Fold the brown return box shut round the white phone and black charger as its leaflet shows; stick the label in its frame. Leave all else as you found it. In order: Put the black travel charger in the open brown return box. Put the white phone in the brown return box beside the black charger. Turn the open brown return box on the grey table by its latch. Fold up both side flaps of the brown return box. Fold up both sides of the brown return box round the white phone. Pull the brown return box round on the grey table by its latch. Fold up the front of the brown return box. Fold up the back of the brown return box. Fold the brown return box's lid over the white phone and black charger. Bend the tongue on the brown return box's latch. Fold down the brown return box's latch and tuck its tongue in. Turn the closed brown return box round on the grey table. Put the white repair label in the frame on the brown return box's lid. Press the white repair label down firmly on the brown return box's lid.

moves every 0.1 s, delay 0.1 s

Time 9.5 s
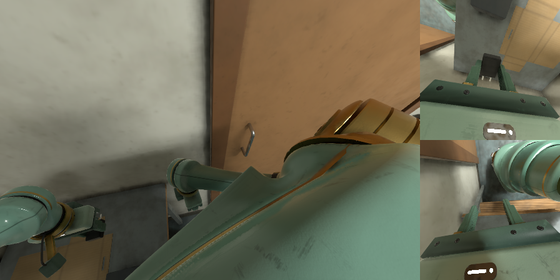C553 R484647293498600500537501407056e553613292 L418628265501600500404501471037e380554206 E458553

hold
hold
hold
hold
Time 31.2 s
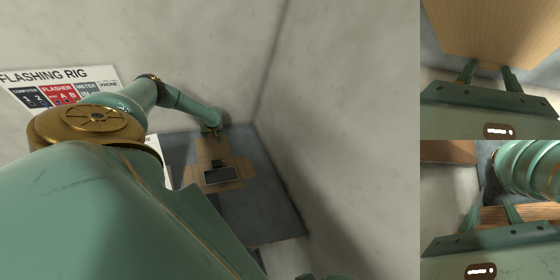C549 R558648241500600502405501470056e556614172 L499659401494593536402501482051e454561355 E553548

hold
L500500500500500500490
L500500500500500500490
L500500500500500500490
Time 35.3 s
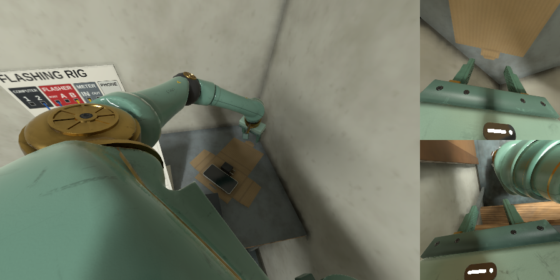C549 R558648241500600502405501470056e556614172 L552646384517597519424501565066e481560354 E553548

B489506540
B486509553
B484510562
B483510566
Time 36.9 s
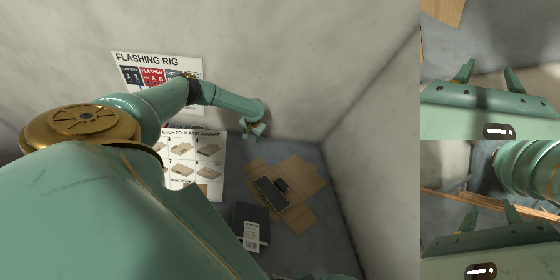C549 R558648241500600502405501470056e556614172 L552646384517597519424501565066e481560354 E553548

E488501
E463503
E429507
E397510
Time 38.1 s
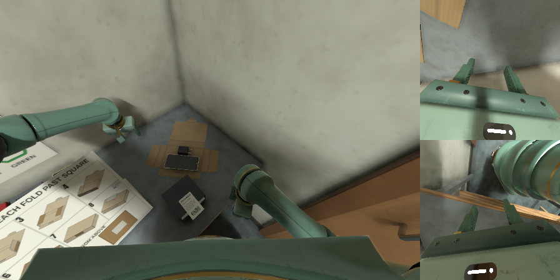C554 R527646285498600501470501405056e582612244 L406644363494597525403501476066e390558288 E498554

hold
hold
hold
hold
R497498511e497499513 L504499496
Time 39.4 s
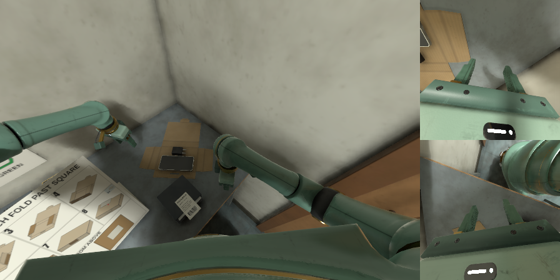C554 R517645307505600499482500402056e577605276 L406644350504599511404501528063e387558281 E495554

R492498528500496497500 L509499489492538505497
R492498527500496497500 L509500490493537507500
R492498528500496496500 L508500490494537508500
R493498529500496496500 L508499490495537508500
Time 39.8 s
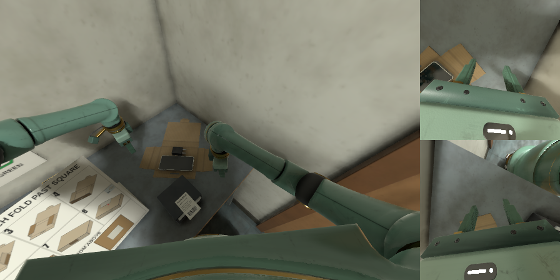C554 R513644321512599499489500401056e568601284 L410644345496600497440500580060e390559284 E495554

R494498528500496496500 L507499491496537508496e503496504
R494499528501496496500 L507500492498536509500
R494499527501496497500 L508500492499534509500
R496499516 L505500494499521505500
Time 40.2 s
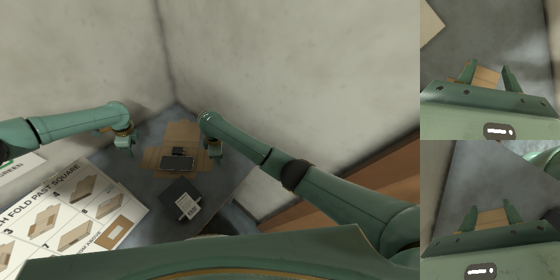C554 R510644334518598499495500400056e559596291 L413644342482598498492500600056e392558285 E495554

hold
R500499500501500500500
hold
hold
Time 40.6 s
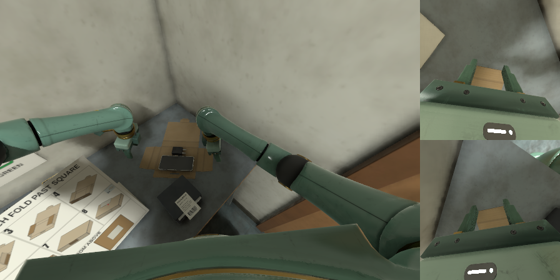C554 R510643337519598500496501400056e556594294 L414644341479598500504501600056e392558285 E495554

Le502491505
Le504482509
L501499500e506479511
Le507480510
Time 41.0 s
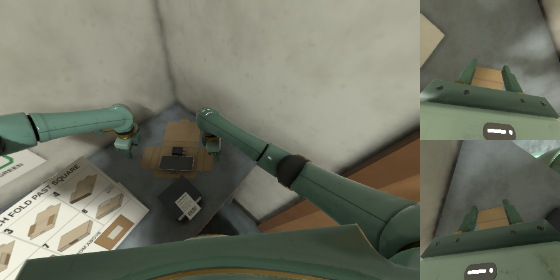C554 R510644337519598500496501400056e556594294 L414644341479598500504501600056e392555287 E495554

Le509480511
Le510479510
Le510482509
L500499500
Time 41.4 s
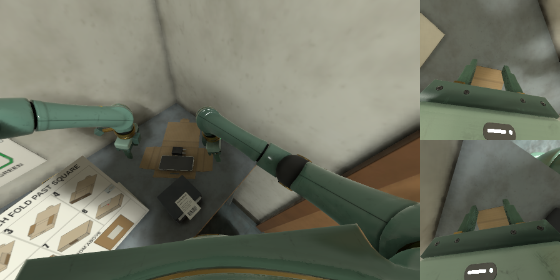C554 R510644337519598500496501400056e556594294 L414644341479598500504501600056e396546292 E495554

hold
hold
R500515500 L501514500e502514499
R501528500 L502527500e503529497
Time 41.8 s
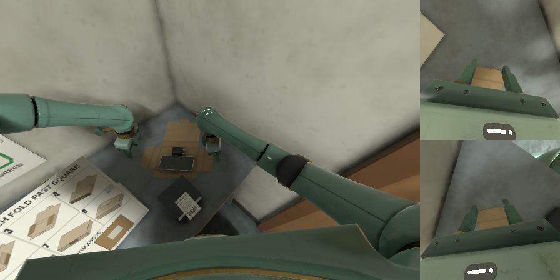C554 R510644337519598500496501400056e556594294 L414645341479598500504501600056e398544293 E495554

R500528500 L500527499e503530497
R499521500 L498520500e503520497
R499513499 L499513500
R500508499 L501507500
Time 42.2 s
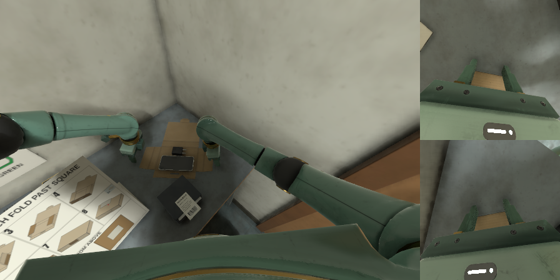C554 R510656337519598500496501400056e554595292 L414655341479598499504501600056e399554292 E495554

R499505500 L502504500
R499504500 L501503500
R499503499 L500504499
R500503498 L500504499
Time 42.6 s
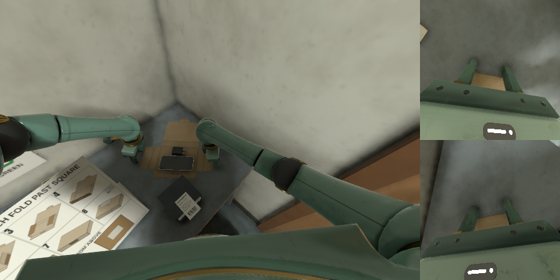C554 R509658337519598500496501400056e553595292 L414658341479598500504501600056e400557292 E495554

R497503498 L502503499
R494504498 L505503499
R489504498 L510503499
R485504499 L514503499
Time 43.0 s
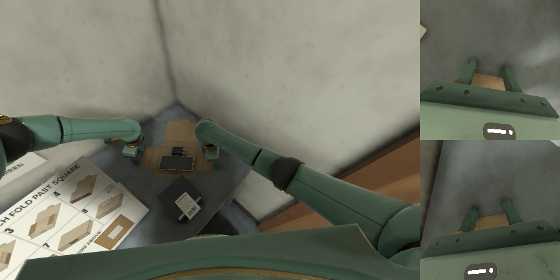C554 R509658337520598500496501400055e552595292 L414658342478598500504501600056e401557293 E495554

R487504499 L512503499
L507502500
R494502500 L505500500
R495500500 L504497500
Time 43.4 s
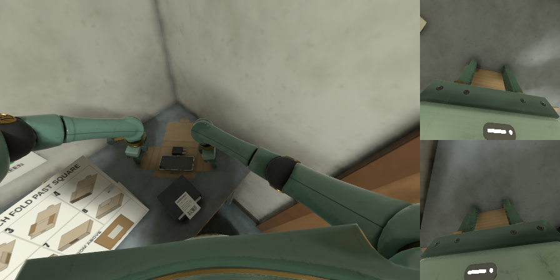C554 R506658337520598500496501400056e549594293 L417658341478598500504501600056e402557293 E495554

R495496500 L505494501
R496493500 L506493501
R496492499 L505493500
R496494499 L504494499
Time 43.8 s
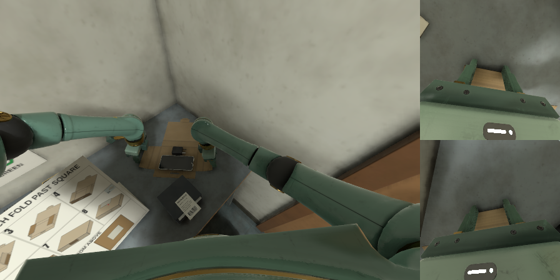C554 R506657337520598500496501400056e550594292 L418656341478597500504501600056e402556293 E495554

R499496499500500503500 L501496499500500497500
R503498499500500506500 L497499498500500494500
R508502499500500509500 L492502498500500491500
R511505499500500511500 L489505499499500489500
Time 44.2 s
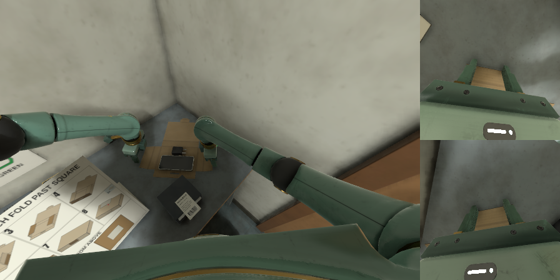C554 R507655337515599500496501400056e552595292 L417655341483599500504501600056e399555292 E495554

R508506500501500510500 L492506500499500490500
R503505500501500507500 L498505500500500493500
R500504499500500504500 L501504500501500496500
R500504499500500503500 L500504500500500498500
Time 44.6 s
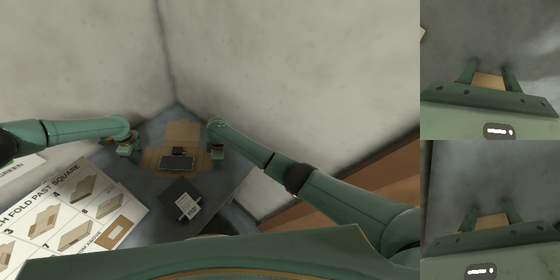C554 R509658337502600501496501400056e561597289 L414658341496600499504501600056e395558288 E495554

R500504499500500502500 L500504500500500498500
R499503499500500502500 L502504500500500497500
R496503499 L504503500
R492504500500501501500 L508504499
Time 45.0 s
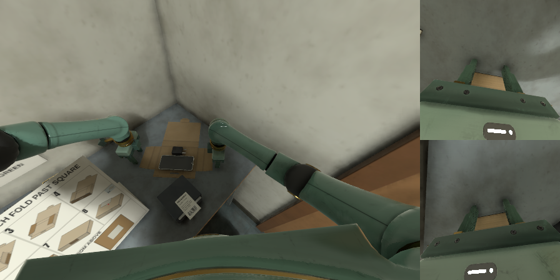C554 R509658337499600501496501400056e562598289 L414659342499600499504501600056e395560288 E495554

R489504500 L510504499
R489504499 L510504500
R490504499
L504503500
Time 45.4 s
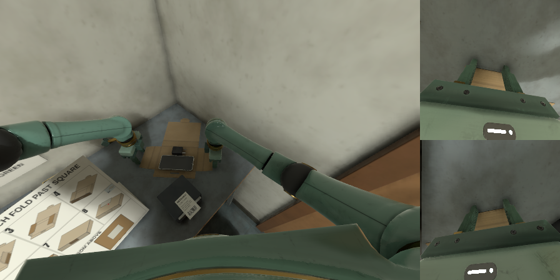C554 R506658337499600501496501400056e559598290 L417659342499600499504501600056e396560289 E495554

R496502499 L504501500
R496499499 L504498500
R496496500 L504495500
R496493500 L504493500
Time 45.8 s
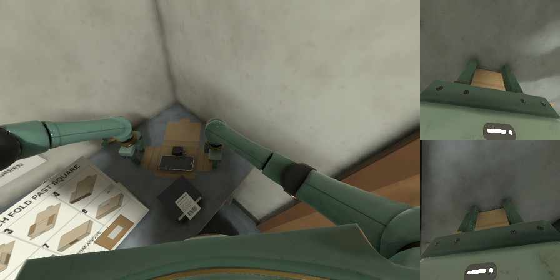C554 R506658337499600501496501400056e560598289 L417658341498600499504501600056e396559288 E495554

R495491499 L505492500
R494491499 L505491500
R493490500 L506490499e498491502
R492489500 L507491499
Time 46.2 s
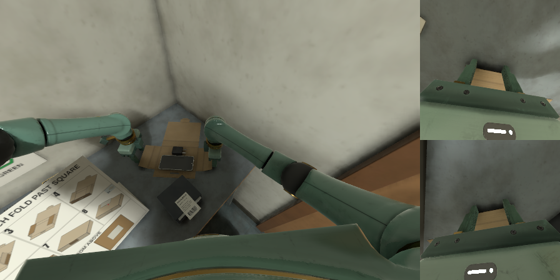C554 R505655337500600501496501400056e560597290 L418655341498600499504501600056e395557288 E495554

L506494499
R494497499
hold
hold
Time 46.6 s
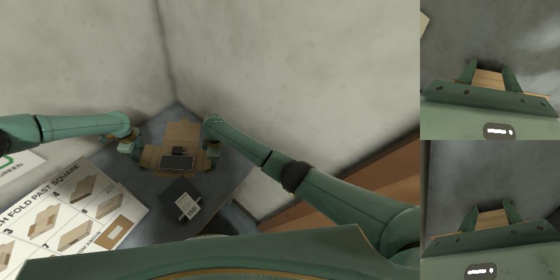C554 R504652337499600501496501400056e559597291 L419653341498600499504501600056e394555288 E495554

hold
hold
R495498499 L507497499
R492495499 L511495499
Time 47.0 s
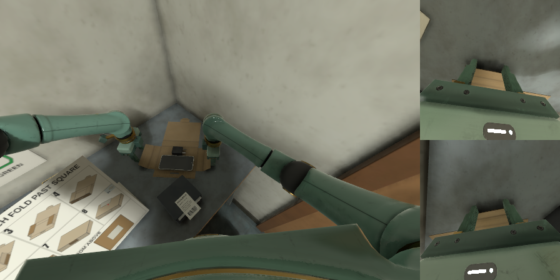C554 R504652337499600501496501400056e559597290 L419653341498600499504501600056e394555288 E495554

R489495500 L513495500
R487496500 L513497501
R481498500 L518500500
R477501501 L522503499
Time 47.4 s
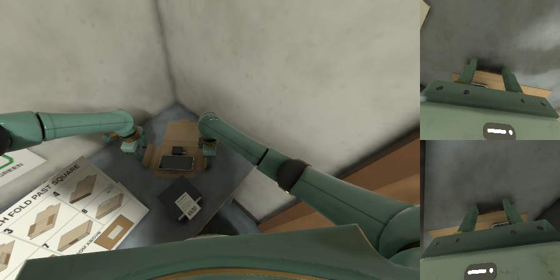C554 R499650337499600501496501400056e556596291 L424651341499600499504501600056e395554289 E495554

R478504501 L523505498
R482504501 L518505499
R489502501 L511502499
L504500499
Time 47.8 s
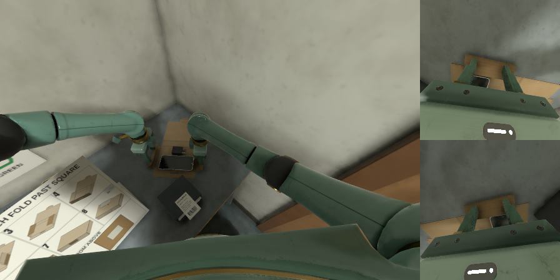C554 R491652337499600501496501400056e548593292 L432653341499600499504501600056e399555292 E495554

hold
hold
hold
hold
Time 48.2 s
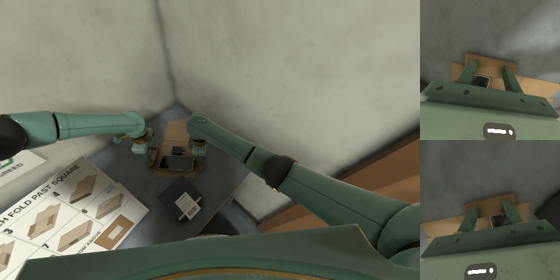C554 R490652337498600501496501400056e547593293 L433653341499600499504501600056e400555292 E495554

R517499499500499493500 L483499502500500507500
R533499499499499487500 L469500504501500513500
R527506500499500488500 L475506502501500512500
R515512501500500491500 L487511500500500509500e511503505
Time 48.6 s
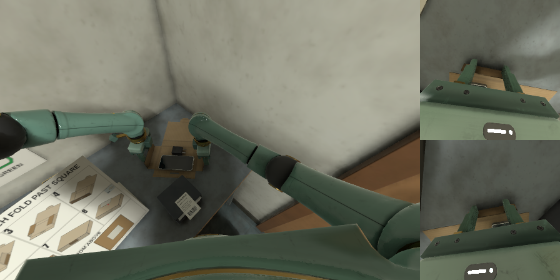C554 R497652337508600500497501400056e549593293 L426653341490599500504501600056e400555293 E495554

R507511500500500493500 L493511499500500506500
R504508500500500496500 L497508500501500504500
R502507500500500498500 L499509499
R499508500 L502509498500500501500
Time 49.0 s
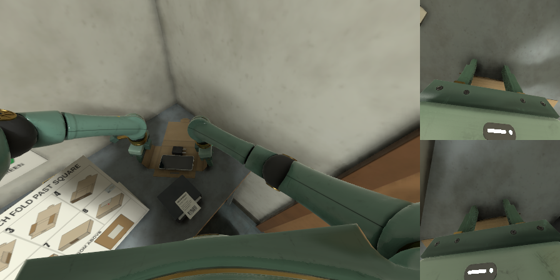C554 R502656338518598501496501400056e546593294 L421656343479598501504500600056e403556295 E495554

R492508500499500499500 L509510498
R485509500 L516511498499500500500
R481511500 L521512498
R483503502 L517508499
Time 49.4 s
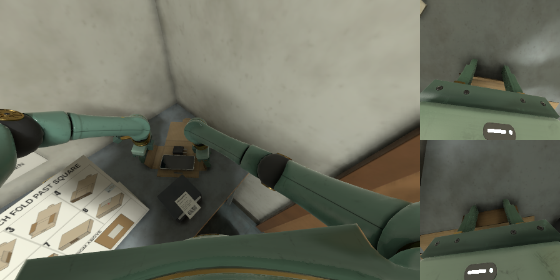C554 R499658338520598500497501400057e543592294 L423657342478598500503500600056e405557296 E495554

R482503501 L517508498
hold
R495501501 L503500501
R495499501 L503498501
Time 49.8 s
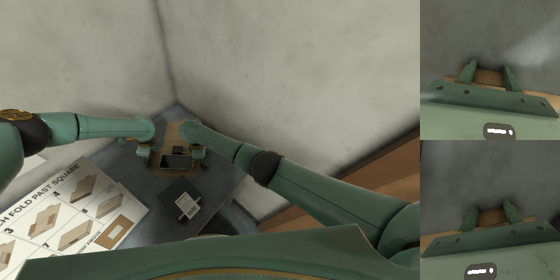C554 R496658338521598500497501400055e538589294 L428658341478598500504501600056e407558296 E495554

R495496500 L504495500
R495494499 L505493499
R494492499 L506492499
R493491500 L507492499
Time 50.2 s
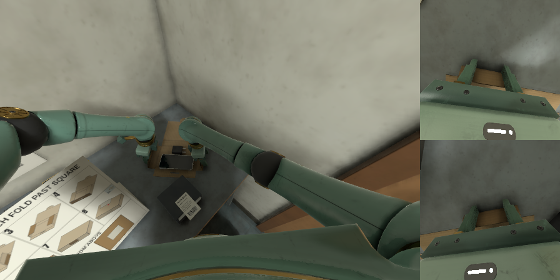C554 R495657338521598500497501400055e538589293 L428656341477597500504501600056e407556296 E495554

R493493500
hold
L504500499
hold
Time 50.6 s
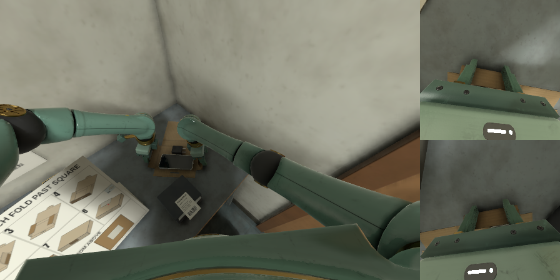C554 R495655338521598500497501400055e538589294 L428655341477597500504501600056e407555296 E495554

hold
hold
R494496499 L506498499
R493494499 L506496499500500498500
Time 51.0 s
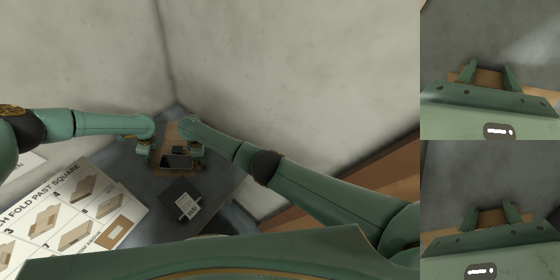C554 R495655338521598500497501400055e538589294 L428654341477597500503501600056e407555296 E495554

R502497499500500507500 L498498499500500493500
R512502499501500512500 L488503499499500489500
R513507499501500512500 L488506499499500489500
R505509499500500509500 L496508500500500491500
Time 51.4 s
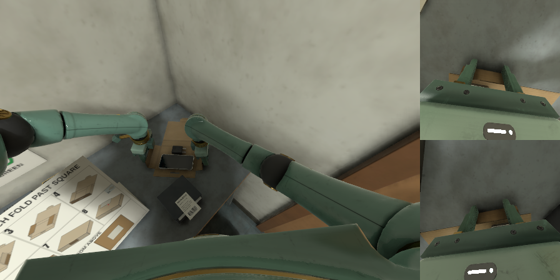C554 R497654338510599501497501400056e545592293 L426655341487599499503501600056e403555294 E495554

R501508500500500507500 L500508500500500493500
R500505500500500505500 L499506500500500494500
R500504499500500504500 L500503500501500496500
R499503499500500503500 L501502499501500497500
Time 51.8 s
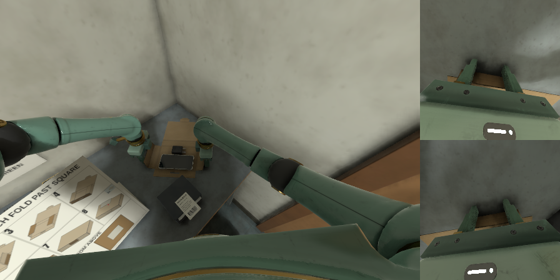C554 R498657338501600501497501400056e551595291 L426658341497600499504501600056e399559291 E495554

R496501499 L505501499
R492499500 L508500499
R492496500 L508497500
R494494500 L506494500e502493504
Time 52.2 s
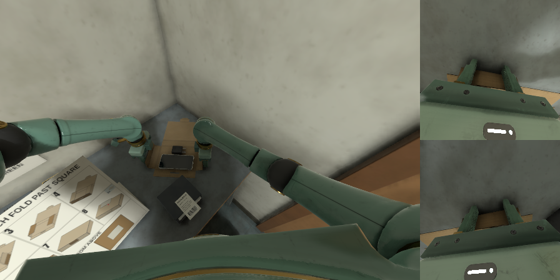C554 R495658338499600501496500400056e550595291 L428658341499600500504500600056e399559290 E495554

R494493500 L507492500
R492493500 L509492499
R489493500 L511494499
R485494499 L515495498
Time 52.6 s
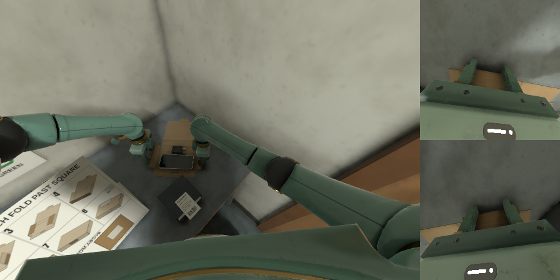C554 R494655338499600501496501400056e548594292 L429655341499600500504500600056e399556292 E495554

R480495500 L520497499
R478496500 L522498499
R479498500 L521499499
R482498500 L518499498
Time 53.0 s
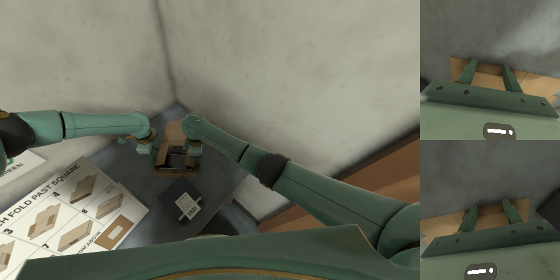C554 R486653338499600500496500400056e542591293 L438653341499600500504500600056e402555293 E495554

R491489500 L510491499
R499478499 L503481500
R502471500 L499477500
R502471499500498500500 L498477499499501500504
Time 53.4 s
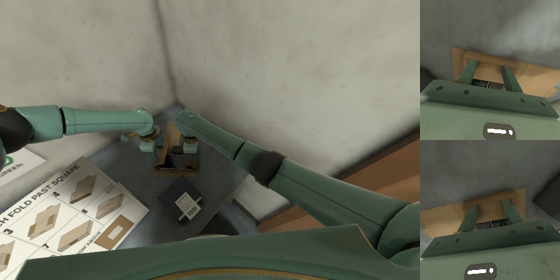C554 R482648338499600501497501400056e539589293 L441649341499600500504500600056e403553295 E495554

R502473498500486500500 L496476499499504501500
R502476496500474500504 L494475500500508502500e493482499
R503480490500468500500 L491476501501513503500e493483498
R502485483500466500500 L487479502500518504504e492486496
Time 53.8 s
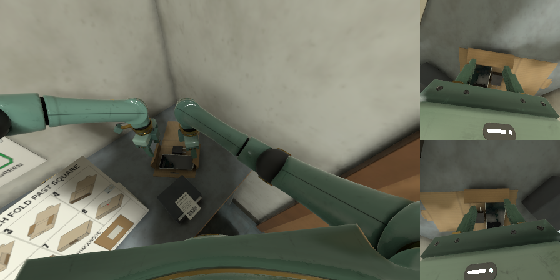C554 R483635337498600501523501403060e542589295 L439638341497600500513500599060e400546294 E495554

R501491477500466499500 L480486502500520504500e490492494
R501495475499467499500 L474493501501520504503e486496491
R500496474499467500500 L471497502502520504500e485499489
R500498474500467500503 L471499503502520504503e485501488
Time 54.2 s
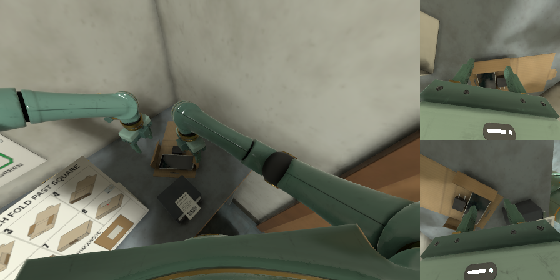C554 R484631327498600500567501426060e546591294 L430632342492600503541501591067e395542291 E495554

R500499473500467500500 L471500502502520504500e485501488
R501500474499467499496 L472501501503520503503e484501487
R501499475499466499500 L471501501503521503500
R500498476500467500500 L471500500503520503503
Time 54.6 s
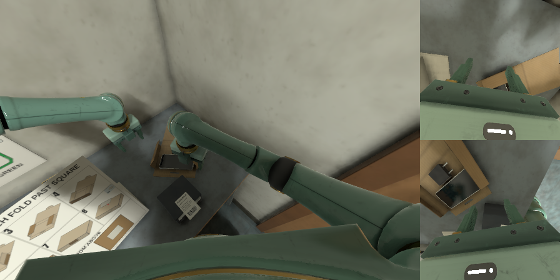C554 R484631316499600499595501468059e549594292 L417632343489599510567500574073e388543286 E495554

R500497475500467500500e508497505 L471500500504520503500
R500498477499470500500e507495507 L474499501504518503500
R500499485499481500500e503497503 L483499501502512502500
Re500499500 L494500500
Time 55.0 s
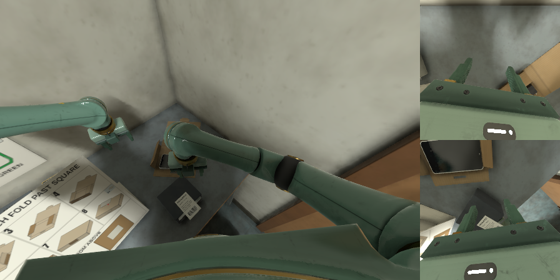C554 R484630307499600498599501514059e552594293 L406633343488598518585501552076e381543279 E495554

hold
hold
R500499500500500500500
B500500491
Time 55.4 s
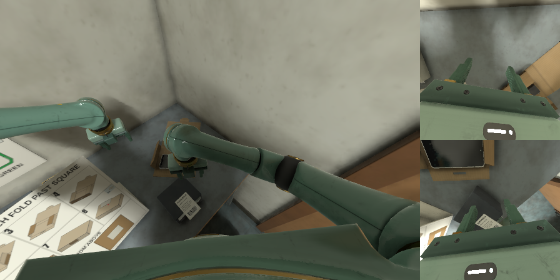C554 R484630306499600498599501516059e552594293 L405633343489598518586501551076e381544278 E495554

B501498476
B502497461
B503496448
R501500500 B503496438
